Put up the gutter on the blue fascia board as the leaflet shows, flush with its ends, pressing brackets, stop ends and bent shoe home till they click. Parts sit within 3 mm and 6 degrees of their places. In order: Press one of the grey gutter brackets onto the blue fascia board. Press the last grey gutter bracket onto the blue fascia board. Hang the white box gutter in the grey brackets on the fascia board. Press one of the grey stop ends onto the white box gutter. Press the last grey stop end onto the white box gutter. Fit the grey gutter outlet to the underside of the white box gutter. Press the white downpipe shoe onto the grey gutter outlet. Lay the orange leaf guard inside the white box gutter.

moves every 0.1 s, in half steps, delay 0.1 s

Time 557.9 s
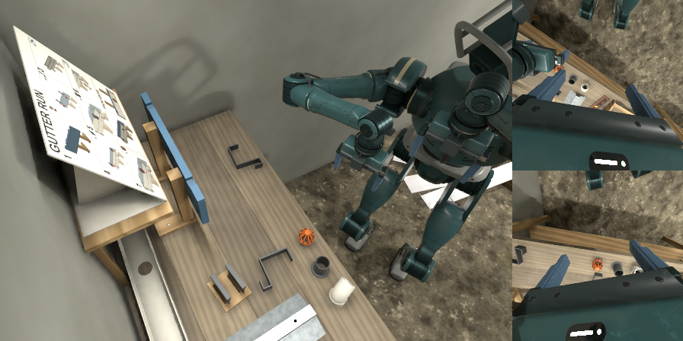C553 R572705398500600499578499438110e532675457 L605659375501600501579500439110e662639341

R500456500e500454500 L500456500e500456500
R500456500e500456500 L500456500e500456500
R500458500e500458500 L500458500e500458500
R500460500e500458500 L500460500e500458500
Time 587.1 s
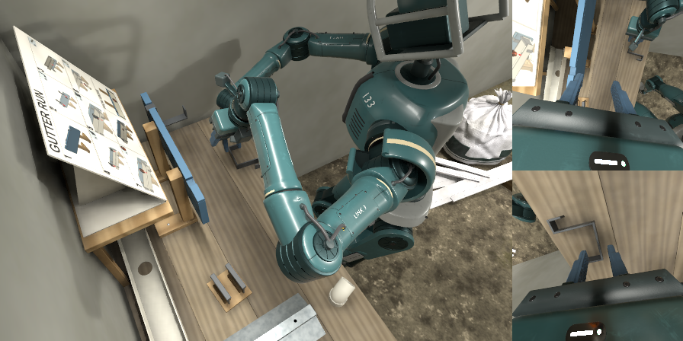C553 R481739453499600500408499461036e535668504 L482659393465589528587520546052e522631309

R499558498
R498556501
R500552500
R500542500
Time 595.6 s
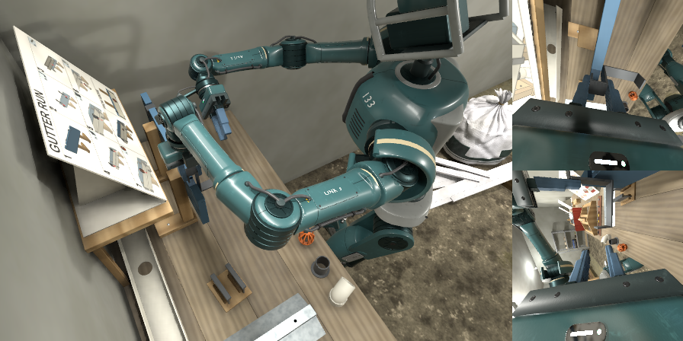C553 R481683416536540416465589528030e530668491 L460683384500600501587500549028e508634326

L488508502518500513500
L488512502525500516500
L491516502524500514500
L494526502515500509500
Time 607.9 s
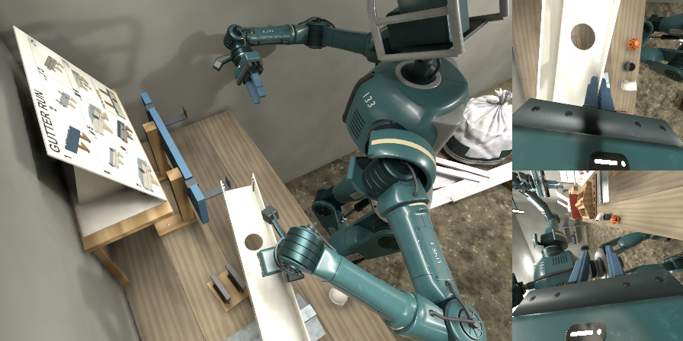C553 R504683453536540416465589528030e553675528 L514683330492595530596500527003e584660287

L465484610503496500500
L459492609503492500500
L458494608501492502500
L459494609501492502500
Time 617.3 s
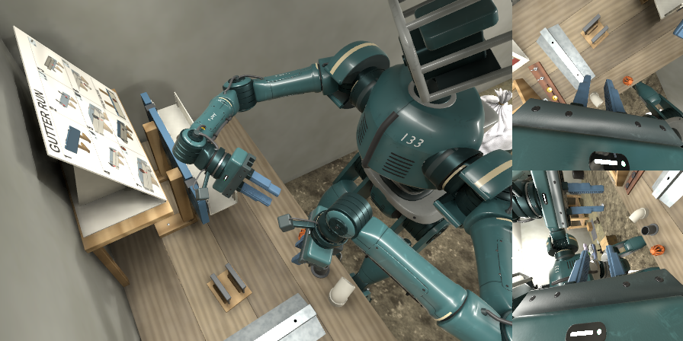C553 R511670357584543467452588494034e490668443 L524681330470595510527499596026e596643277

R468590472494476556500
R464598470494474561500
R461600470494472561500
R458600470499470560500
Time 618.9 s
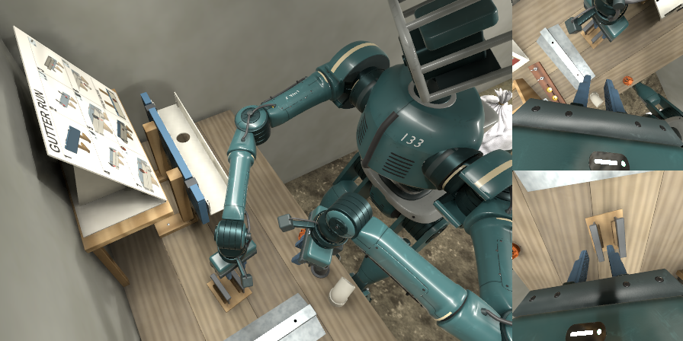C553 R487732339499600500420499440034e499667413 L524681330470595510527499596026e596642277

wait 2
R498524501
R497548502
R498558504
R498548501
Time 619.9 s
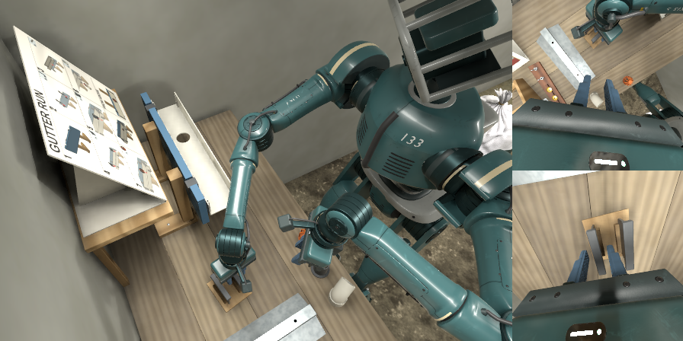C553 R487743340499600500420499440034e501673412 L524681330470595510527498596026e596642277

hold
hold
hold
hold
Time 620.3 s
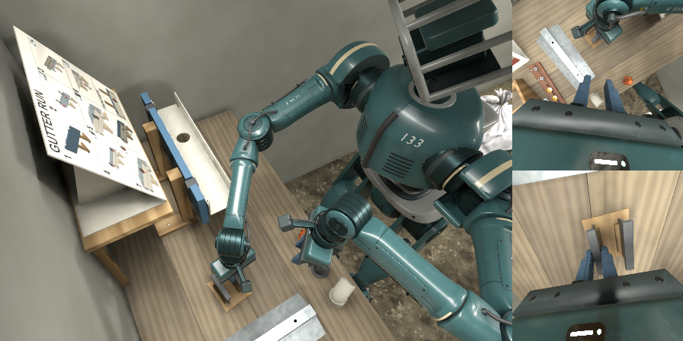C553 R486743340499600500420499440014e501673412 L524681330470595510527498596026e596643277

hold
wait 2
R500474500
R501446502500502500500
R502418512500512500500
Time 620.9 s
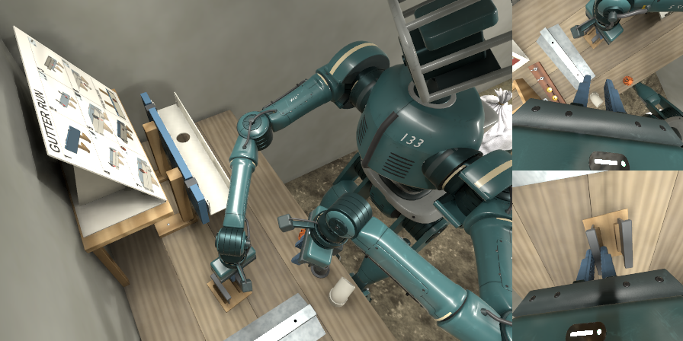C553 R487740340499600500420499440013e501672413 L524681330470595510527498596026e596643277

R505402522500522500500
R505392529500532500500
R505390535502538499500
R506388536502542499500
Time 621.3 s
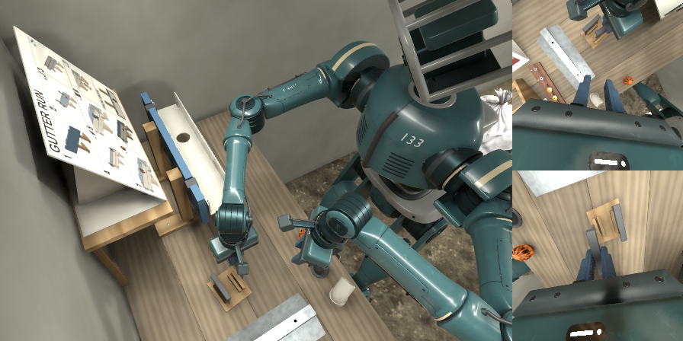C553 R488719345498600500411498455013e496663419 L524681330470595510527498596026e596643277

R507390535502542499500
R507390535502542499500
R507390535500542500500
R504392537500542500500
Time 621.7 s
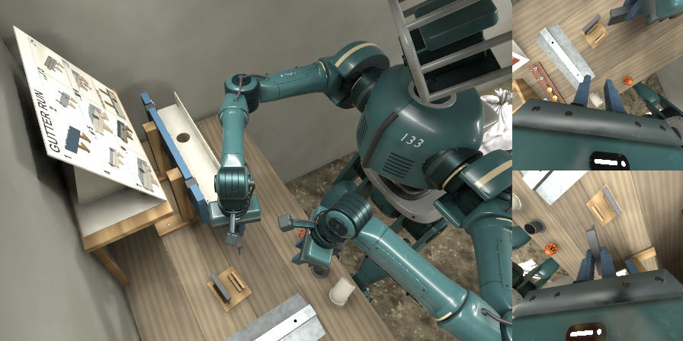C553 R489696352499600500401499484013e492652426 L524681330470595510527498596026e596643277

R500392541502542499500e499430531
R481402551502544499500e503416546
R462414561500546500500e504426556
R444438570499546498500e500454558
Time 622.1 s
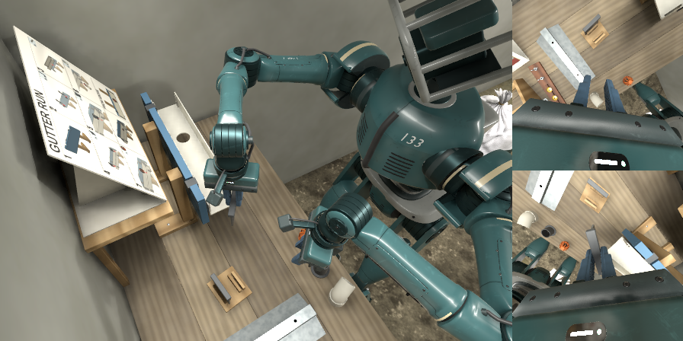C553 R487675362499600501401499515013e492638434 L524681330470595510527498596026e596642277

R427458576502546499500e502468560
R420472579502544499500e503474559
R419476578500540500500e502482554
R419480582500540500500
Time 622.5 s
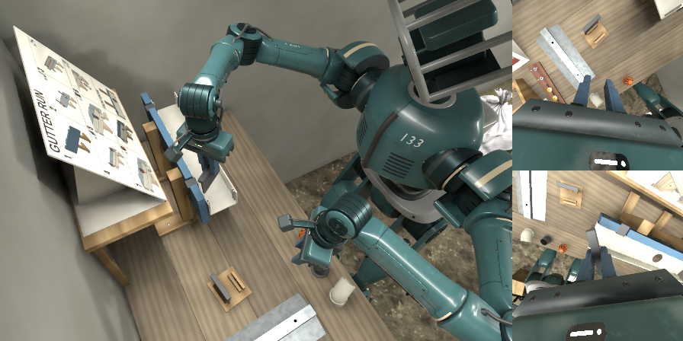C553 R472666378500600501411500546013e492630446 L524681330470595510527498596026e596643277

R425486585501540502500
R436492584501538502500
R452494574500532500500
R472498545500518500500
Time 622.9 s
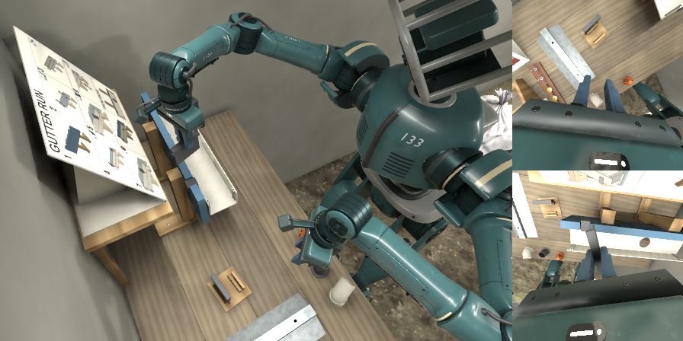C553 R458663395500600501428500569013e492629457 L524681330470595510527498596026e596642277

hold
R500500500
R502500499
B500499499
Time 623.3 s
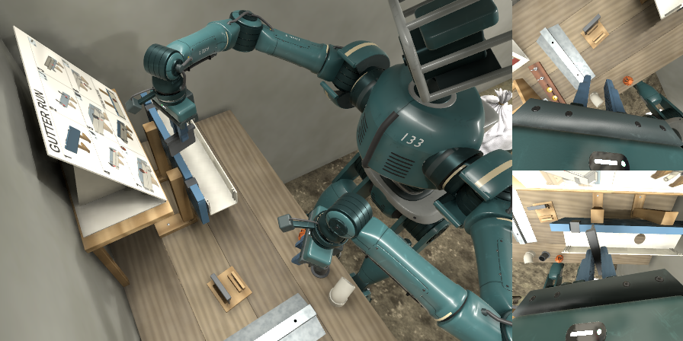C553 R455663399500600501431500573013e493630460 L524681330470595510527498596026e596642277

B501495491
B501488477
B502480462
B502473450
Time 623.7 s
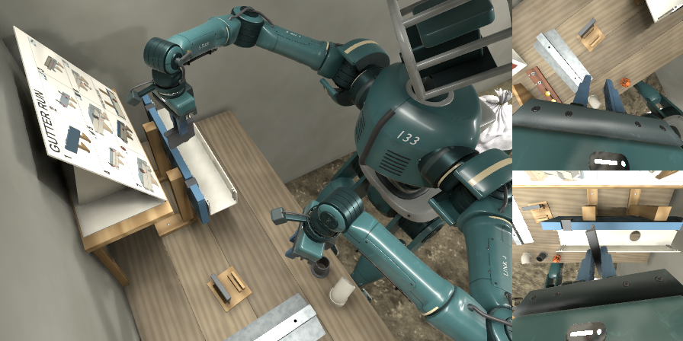C553 R453663408500600501434499575013e493630465 L519681336470595512531498595026e591642279

B503469444
B503470445
B503473450
B502479461
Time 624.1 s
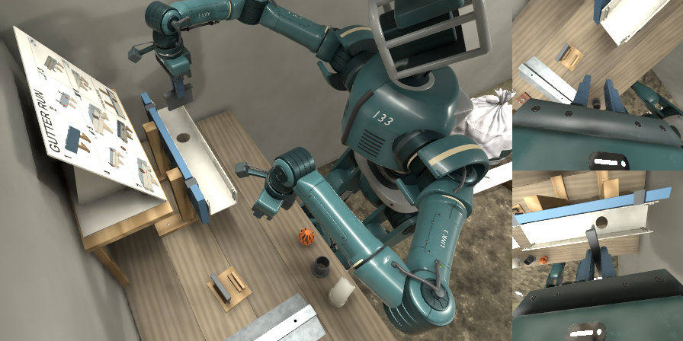C553 R449663443500600500447500585013e497630492 L502681361473595516546499589026e566642293

B501488477
hold
hold
hold
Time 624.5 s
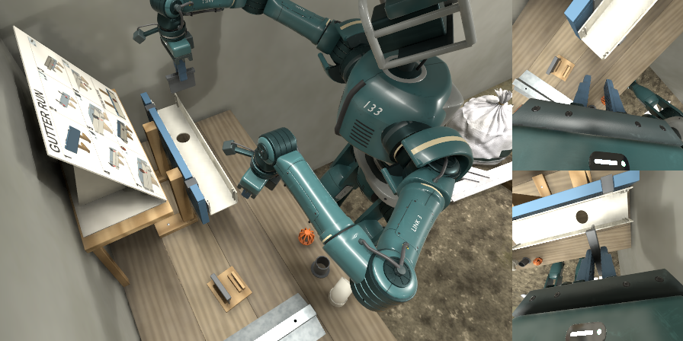C553 R449663456501600500452500588013e501630505 L497681371474595517551499586026e553642301

hold
hold
hold
hold
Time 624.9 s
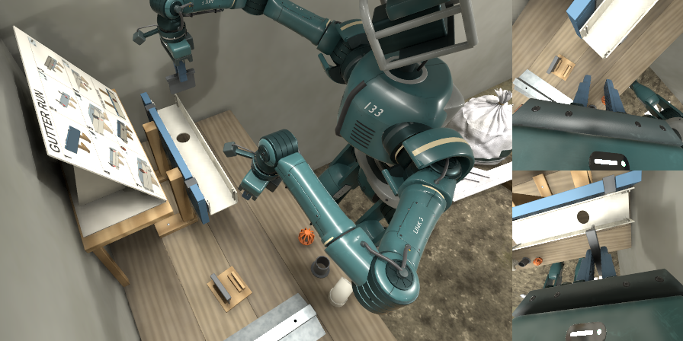C553 R449663455500600501452500588013e500630504 L497681371473595517551499586026e554642301

R482510516 L484496518500484497494
R465520536 L464494539499466496500
R445530554 L447496555498452494500
R437534563 L439502561498442494500
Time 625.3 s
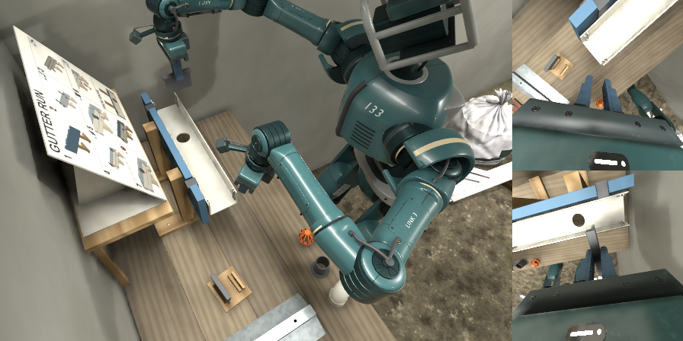C553 R444666460501600501452500588013e500631505 L493680376473595513537498593020e549641305

R433538561 L434510565499436496500
R437540553 L436520564499436498500
R450544530 L435530562497438500500
R462546507 L435538559497438500500
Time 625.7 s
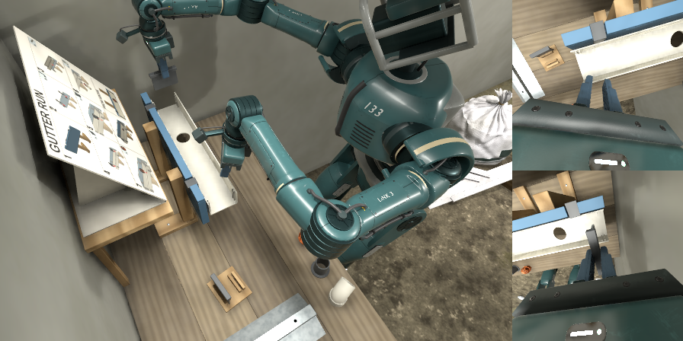C553 R431674472501600500452500588013e498635502 L479683389474596500492498600020e533637323

R479546496 L437544553498440501500
R490538497 L444546545498448501500
R499522498 L463554527500468503500
L480564511501486502500
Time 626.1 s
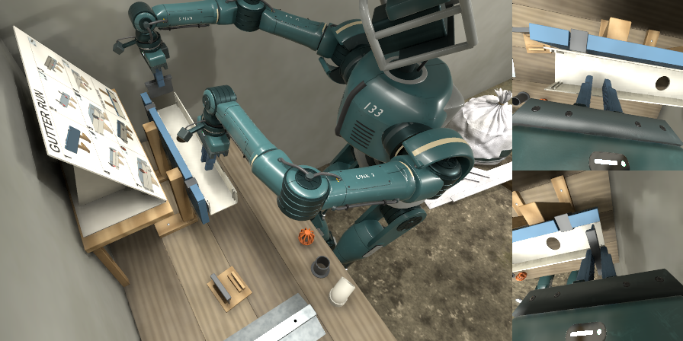C553 R427683471501600501452500588013e496639498 L467692400477596487454500589020e523639343

R502500499 L493566498
L498562497
L500548500
L500538500
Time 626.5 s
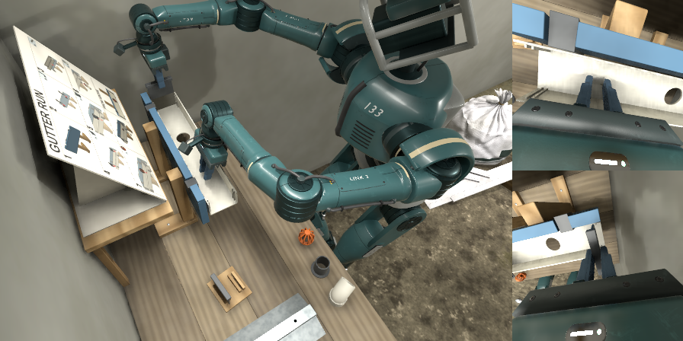C553 R427683471500600501452500588013e496639499 L465705400477596487451500587020e521646346

L501528502
L501522502
hold
R497502500
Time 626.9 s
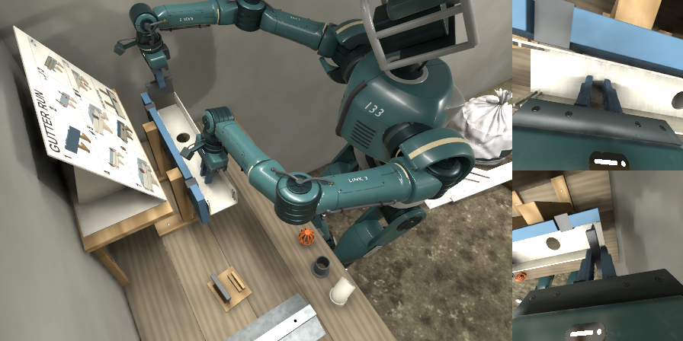C553 R427683471500600501452499588013e496639499 L465709400476596487451499587020e521649346

L501516502
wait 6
R497502500
hold
R497502500
hold
hold
R500512503
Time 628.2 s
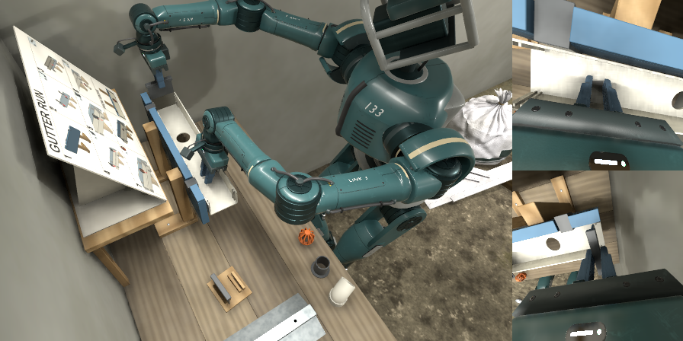C553 R427683471500600501452500588013e496639498 L465709400476596487451499587020e521649346

R501522504499502498500
R501524504
R498518501
R497514500
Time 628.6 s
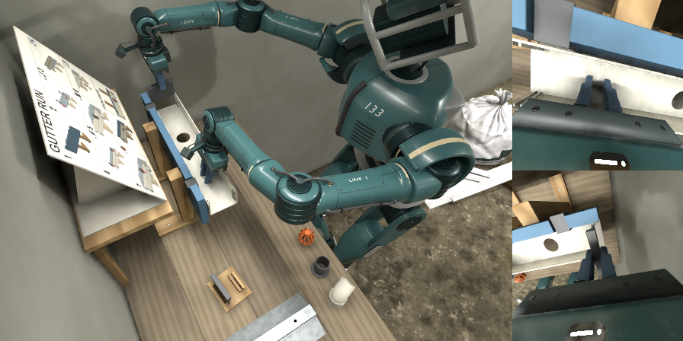C553 R427686472501600500453500588013e496641500 L465709400476596487451499587020e521649346

R497512500
R499508498
R501508494502500499500
R502510493
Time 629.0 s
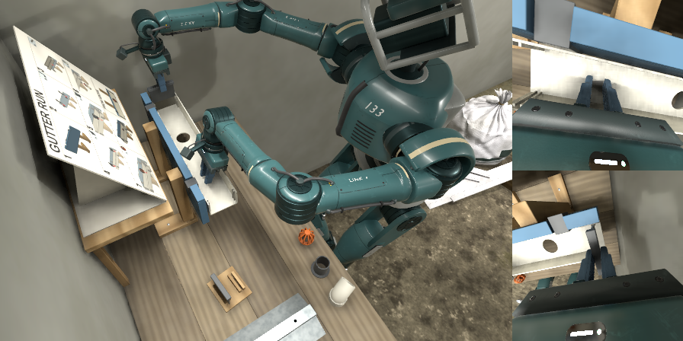C553 R427687472501600500453500588013e496641500 L465709400476596487451499587020e521649346

R502510493
hold
R497502500
R497502502
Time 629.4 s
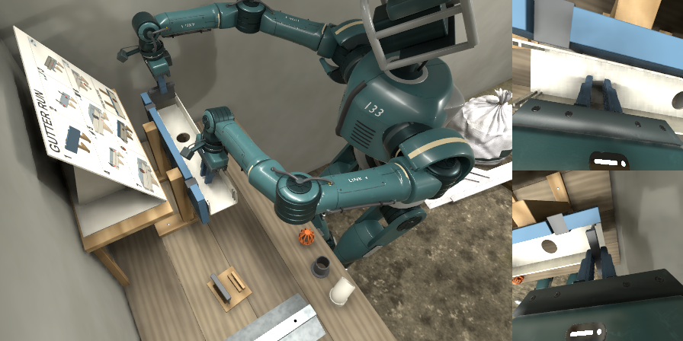C553 R428688471501600502452499588013e496642500 L465709400476596487451499587020e521649346

R495504504
R497504502
R499506498
R499506498
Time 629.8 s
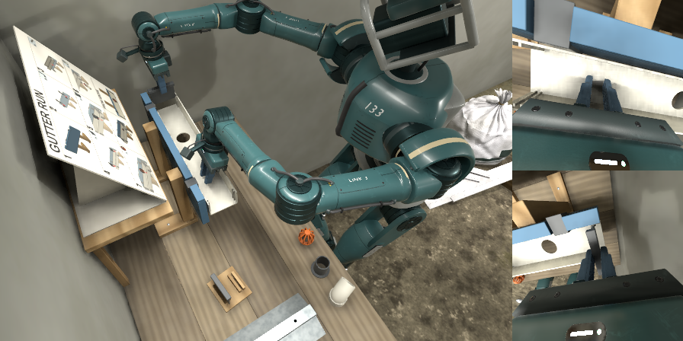C553 R427689472501600501452500588013e496642500 L465709400476596487451499587020e521649346

R499506498
hold
hold
hold
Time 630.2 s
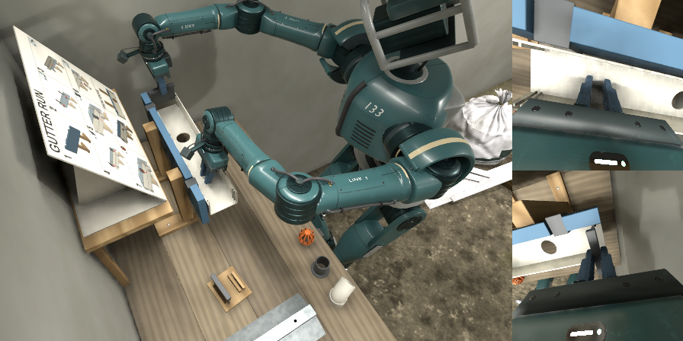C553 R428690471501600501453500588013e496642500 L465709400476596487451499587020e521649346

R499514498
R500528500
R500538500
R498540501
R497540500
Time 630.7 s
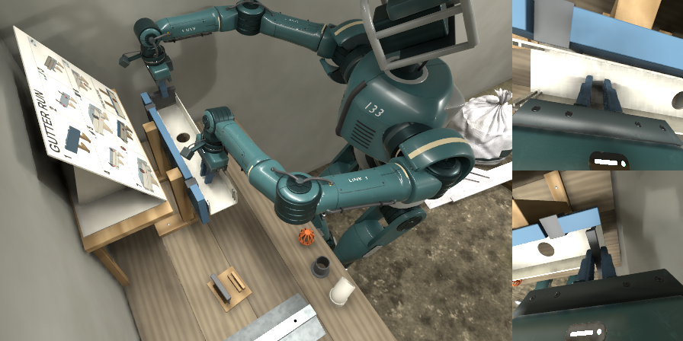C553 R428694471501600501452500588013e496644501 L465709400476596487451499587020e521649346

R497542500
R498538501
R498530501
hold
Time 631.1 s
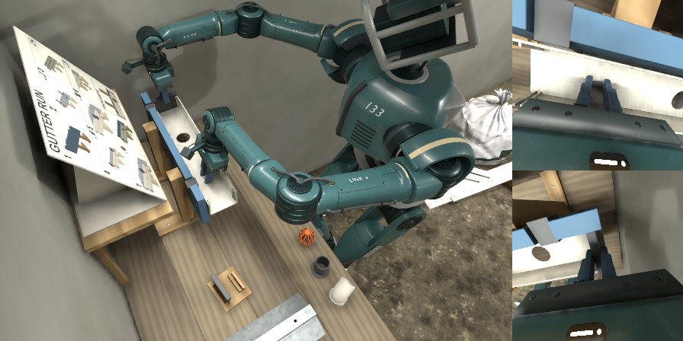C553 R428699471501600501452500588013e496647502 L465709400475596487451499587020e521649346

hold
R497516500
R497510500
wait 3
R497502500
R497498500
hold
R498496501
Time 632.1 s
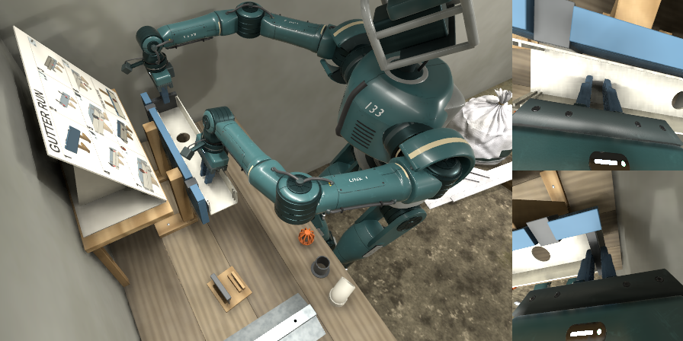C553 R428699471501600501452500588013e496647502 L465709400476596487451499587020e521649346

hold
hold
hold
R497502500500500500519
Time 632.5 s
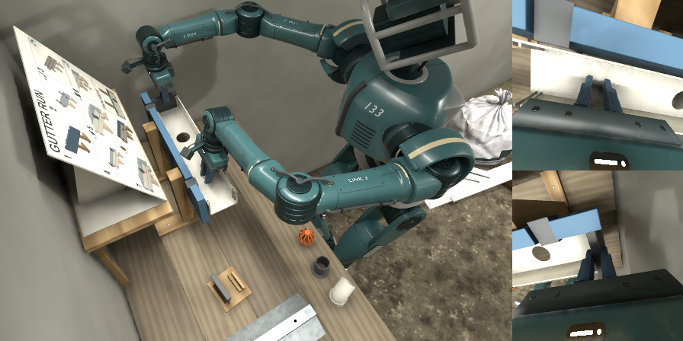C553 R428699471501600501452500588013e496647502 L465709400476596487451499587020e521649346

hold
R500504500
hold
hold
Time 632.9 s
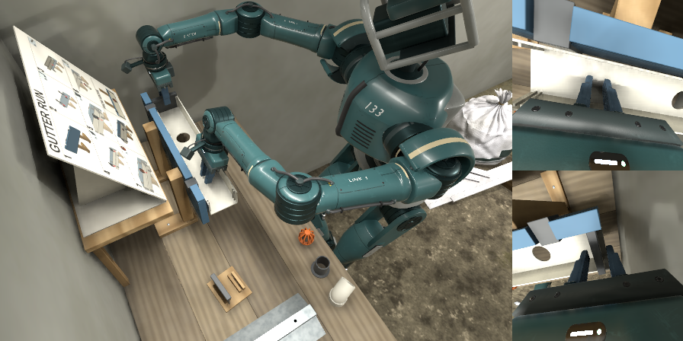C553 R428699471501600501452500588032e496647502 L465709400476596487451499587020e521649346

hold
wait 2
R497482500 L500488500
R497462500 L500458500
R499446498 L500424500
